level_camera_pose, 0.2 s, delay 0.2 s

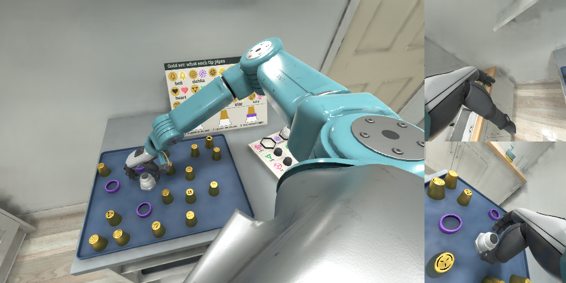R -219 533 354, 0 100 0, -100 0 4, 56, tips 15 11 125, 21 82 126, 4 83 126. L -507 -20 29, 0 100 0, 79 0 -62, 96, tips 15 12 123, 21 -106 124, 4 -106 125. Base. Head -52 46. Camera 1406, 0 72 69, 100 0 0
R445633339500600500400500504056t500500500i500500500m500500500 L373495257500600500579500438096t500500500i500500500m500500500 B500500500 E500500

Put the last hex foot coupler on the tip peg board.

R445637339500600500400500504057t500499500
